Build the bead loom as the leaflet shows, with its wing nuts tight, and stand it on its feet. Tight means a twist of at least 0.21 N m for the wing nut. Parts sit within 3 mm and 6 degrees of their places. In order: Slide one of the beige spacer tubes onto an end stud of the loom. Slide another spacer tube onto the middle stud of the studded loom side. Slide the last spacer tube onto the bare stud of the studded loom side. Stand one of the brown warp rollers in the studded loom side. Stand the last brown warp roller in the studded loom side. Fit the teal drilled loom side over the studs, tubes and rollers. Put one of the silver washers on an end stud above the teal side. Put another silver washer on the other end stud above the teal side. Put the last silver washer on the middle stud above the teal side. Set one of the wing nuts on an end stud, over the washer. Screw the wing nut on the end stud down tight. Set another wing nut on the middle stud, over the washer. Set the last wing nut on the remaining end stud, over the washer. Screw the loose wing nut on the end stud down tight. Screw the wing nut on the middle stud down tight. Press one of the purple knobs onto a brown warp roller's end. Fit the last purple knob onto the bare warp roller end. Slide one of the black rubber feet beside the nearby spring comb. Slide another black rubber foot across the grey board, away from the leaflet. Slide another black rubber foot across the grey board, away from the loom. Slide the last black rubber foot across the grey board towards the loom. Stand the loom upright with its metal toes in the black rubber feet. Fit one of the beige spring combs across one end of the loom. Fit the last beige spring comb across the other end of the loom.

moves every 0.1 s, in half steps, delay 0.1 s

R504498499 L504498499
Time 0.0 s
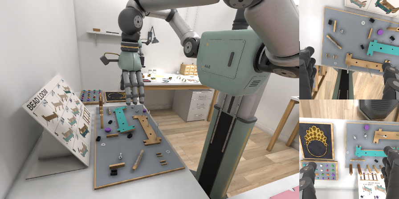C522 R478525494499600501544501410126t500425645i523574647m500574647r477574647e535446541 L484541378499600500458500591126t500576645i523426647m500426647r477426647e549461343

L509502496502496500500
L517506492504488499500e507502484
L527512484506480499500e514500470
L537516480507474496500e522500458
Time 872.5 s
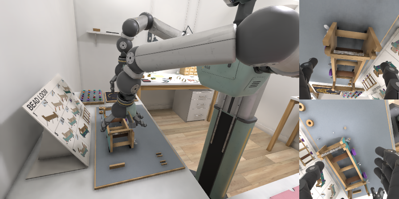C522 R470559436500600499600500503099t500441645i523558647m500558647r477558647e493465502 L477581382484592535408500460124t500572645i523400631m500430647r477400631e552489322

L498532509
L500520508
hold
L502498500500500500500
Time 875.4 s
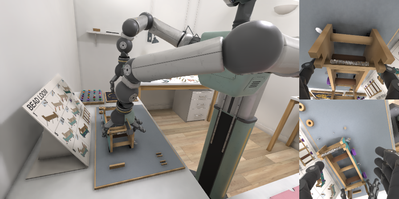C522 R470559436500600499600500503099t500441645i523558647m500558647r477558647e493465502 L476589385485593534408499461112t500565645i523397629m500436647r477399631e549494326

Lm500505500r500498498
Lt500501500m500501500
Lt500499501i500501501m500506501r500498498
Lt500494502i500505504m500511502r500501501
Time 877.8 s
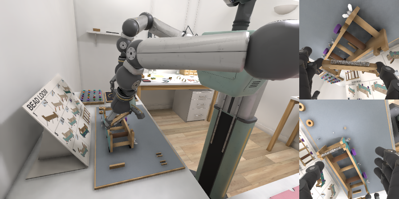C522 R470559436500600499600500503099t500441645i523558647m500558647r477558647e493465502 L475572385481586546441527424100t500561645i523422645m500443647r477422645e556495317

L503488497515472486500
L504490501515472486500
L504490501515472486500
L504490499515472486500
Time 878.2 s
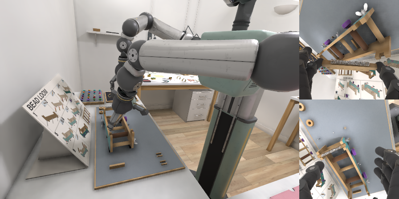C522 R470559436500600499600500503099t500441645i523558647m500558647r477558647e493465502 L476570385479583552462542418100t500561645i523422645m500443647r477422645e559499314

L503490497515472486500e510510490
L505492495515474484500
L507492492517474484500
L505492493517472484500
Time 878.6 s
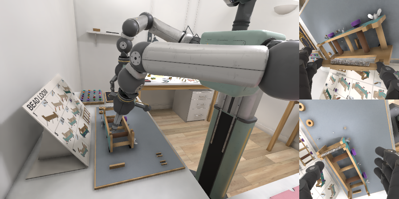C522 R470559436500600499600500503099t500441645i523558647m500558647r477558647e493465502 L476568384478580556482553417100t500561645i523422645m500443647r477422645e561501312

L505492493517472484500
L505494495517476484500
L505496495517476482500
L505496493517474482500
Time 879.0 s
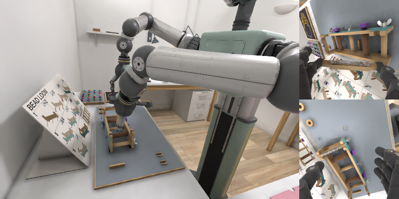C522 R470559436500600499600500503099t500441645i523558647m500558647r477558647e493465502 L476567383475575562509565425100t500561645i523422645m500443647r477422645e565506309

L505496493517476482500
L507496492517476482500
L505496493517476482500
L505500495518476480500
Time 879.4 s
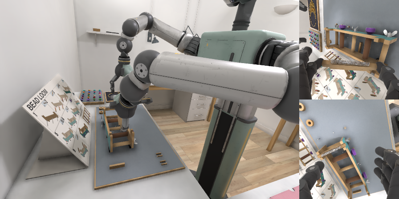C522 R470559436500600499600500503099t500441645i523558647m500558647r477558647e493465502 L477566381474571565528570435100t500561645i523422645m500443647r477422645e567509307

L505498495518476480500
L505500493516476480500
L505500493518478480500
L505502493518478480500
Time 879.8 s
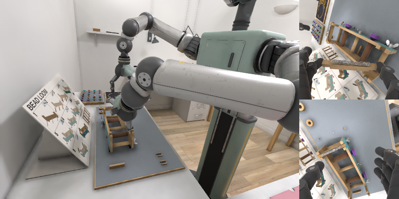C522 R470559436500600499600500503099t500441645i523558647m500558647r477558647e493465502 L477566380472565570552572454100t500561645i523422645m500443647r477422645e570515306

L507502494518478480500
L507500494518478480500
L507502494518480480500
L505502493520480477500
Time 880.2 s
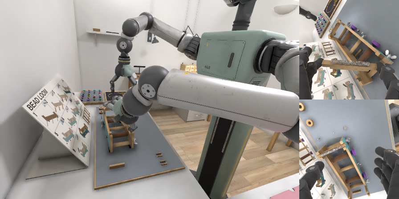C522 R470559436500600499600500503099t500441645i523558647m500558647r477558647e493465502 L478567379470560574570567474100t500561645i523422645m500443647r477422645e574520305

L505504493520480477500
L505506495518482478500
L503504495518482478500
L503506495520480477500e506514501
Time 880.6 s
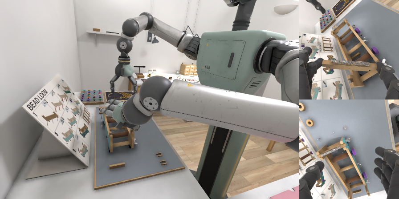C522 R470559436500600499600500503099t500441645i523558647m500558647r477558647e493465502 L478568377470555578583556493100t500561645i523422645m500443647r477422645e576524305

L505506495520480477500
L507508494519482475500
L505508493519484475500
L505508495520484477500
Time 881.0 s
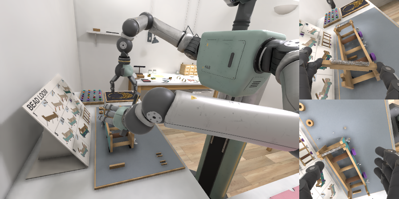C522 R470559436500600499600500503099t500441645i523558647m500558647r477558647e493465502 L479570376468549581591539513100t500561645i523422645m500443647r477422645e578528305

L503510497520484477500
L503516495519484475500
L503518495519486475500
L503520497521486473500
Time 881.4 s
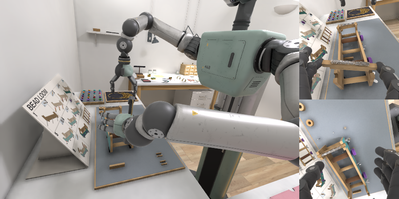C522 R470559436500600499600500503099t500441645i523558647m500558647r477558647e493465502 L479573375467544584594521526100t500561645i523422645m500443647r477422645e579532306

L504524499517486476500
L503528497513490483500
L502522500508494490500
hold
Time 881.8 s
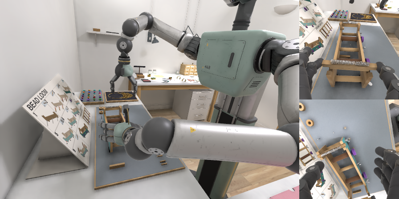C522 R470559436500600499600500503099t500441645i523558647m500558647r477558647e493465502 L479579374466539586593502536100t500561645i523422645m500443647r477422645e580537309

L502500502
hold
hold
L503500503502500500500
L503504505
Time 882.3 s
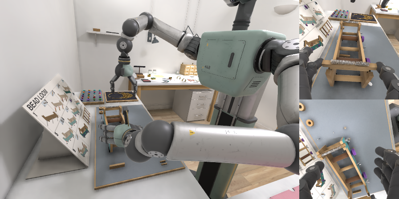C522 R470559436500600499600500503099t500441645i523558647m500558647r477558647e493465502 L479579375466538586593501536100t500561645i523422645m500443647r477422645e580538309

L503506505502498502500
L501504504502498502500
L503500503
hold
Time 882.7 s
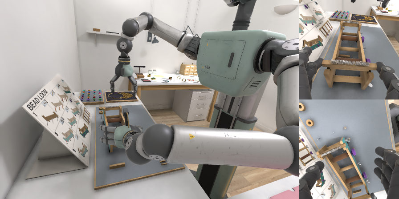C522 R470559436500600499600500503099t500441645i523558647m500558647r477558647e493465502 L479580375465537586593501537100t500561645i523422645m500443647r477422645e581539309

hold
L502498500
hold
L502502502
L502504502
L502506502
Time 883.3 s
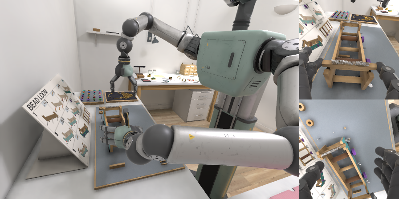C522 R470559436500600499600500503099t500441645i523558647m500558647r477558647e493465502 L479581376465537586593501537100t500561645i523422645m500443647r477422645e581539310

L502506500
L502506500
L502506500
hold
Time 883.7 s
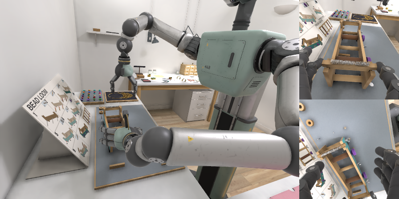C522 R470559436500600499600500503099t500441645i523558647m500558647r477558647e493465502 L479582375465537586593501537100t500561645i523422645m500443647r477422645e580540310

hold
hold
L502500500
L502502500
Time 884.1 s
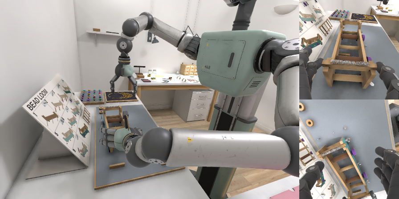C522 R470559436500600499600500503099t500441645i523558647m500558647r477558647e493465502 L479583375465537586593501537097t500560646i523422645m500445647r477422645e580540310

L502504502m500511500
L504504501
L504504501
L502504502m500512501
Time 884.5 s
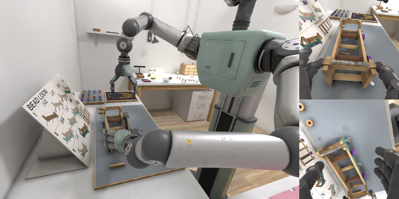C522 R470559436500600499600500503099t500441645i523558647m500558647r477558647e493465502 L479584375465537586593501537096t500559646i523422645m500446647r477422645e580540310

hold
hold
hold
hold
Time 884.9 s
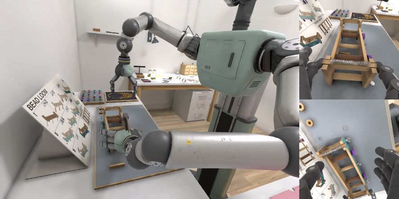C522 R470559436500600499600500503099t500441645i523558647m500558647r477558647e493465502 L479584376465537586593501537096t500559646i523422645m500446647r477422645e580540311

hold
hold
Lt500505500i500475484m500501500r500476484
Lt500501500i500478486m500506500r500478486
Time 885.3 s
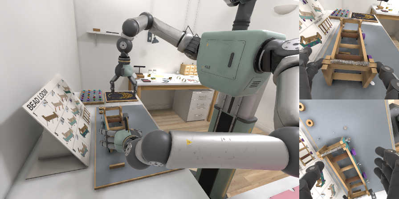C522 R470559436500600499600500503099t500441645i523558647m500558647r477558647e493465502 L479584376465537586593501537096t500559646i523417643m500446647r477418643e580540311

Lt500497501i500489493m500512500r500488493
L502500502t500494501i500504503m500514500r500506504
L502502502r500506505
Lt500493501i500507504r500507504
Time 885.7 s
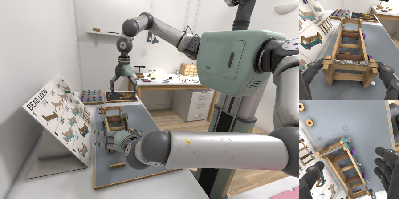C522 R470559436500600499600500503099t500441645i523558647m500558647r477558647e493465502 L479585375465537586593501537096t500561646i523406636m500448647r477407637e580540311

Lt500491500i500507504m500514500r500507504
Lt500490500i500507504m500514500r500507504
Li500507504m500512500r500507504
Lt500493501i500507504m500510501r500507504
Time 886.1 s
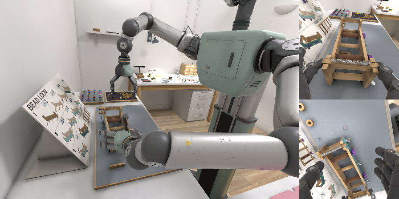C522 R470559436500600499600500503099t500441645i523558647m500558647r477558647e493465502 L479585376465537586593501537096t500560645i523414641m500447646r477415641e580540311

Lt500495501m500507501r500505502
Li500500499m500506501r500500499
Lt500498501i500495497m500503501r500495497
Lt500506501i500486492m500493501r500486492
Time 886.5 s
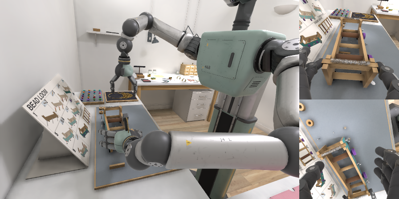C522 R470559436500600499600500503099t500441645i523558647m500558647r477558647e493465502 L479585376465537586593501537097t500560645i523418643m500445647r477419643e580540311

Lt500512500i500486492m500484500r500485491
Lt500514499i500485489m500483499r500483488
Li500489491
hold
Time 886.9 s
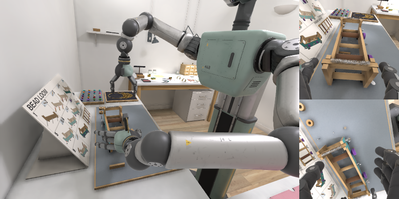C522 R470559436500600499600500503099t500441645i523558647m500558647r477558647e493465502 L479585376465537586593501537126t500573645i523401632m500429647r477400631e580540311

hold
hold
hold
R504496509t500498500i500502500m500502500r500501500 L509490486t500501500m500498500
R505492521t500495500i500505500m500505500r500505500 L517482468
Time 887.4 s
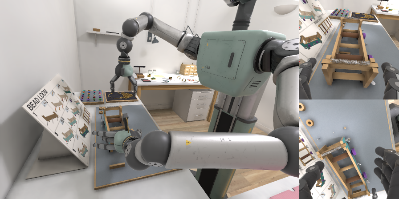C522 R470559436500600499600500503099t500441645i523558647m500558647r477558647e493465502 L479585376465537586593501537126t500575645i523398629m500428647r477398629e580540311

R508486537t500491500i500508500m500508500r500508500 L522476458m500499500
R509482549t500490500i500510500m500510500r500511500 L522472458
R508480558t500491501i500509500m500511500r500511500 L522470462
R510480563t500491500i500508500m500508500r500508500 L524466468
